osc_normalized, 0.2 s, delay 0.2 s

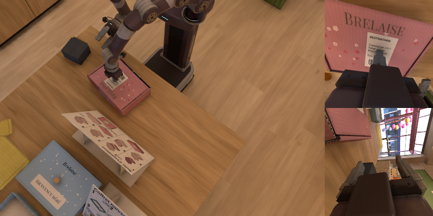R 438 -151 148, 98 5 -18, 18 1 98, 94. L 538 40 96, 2 0 -100, -12 -99 0, 0. Base. Camera 923 621 1355, -31 -20 -93, -63 78 4

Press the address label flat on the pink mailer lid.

[-0.002, 0.000, 0.002, 0.002, 0.004, 0.000, -1.00, -0.121, 0.017, 0.018, 0.000, 0.000, 0.000, 1.00, 0.000, 0.000, 0.000]
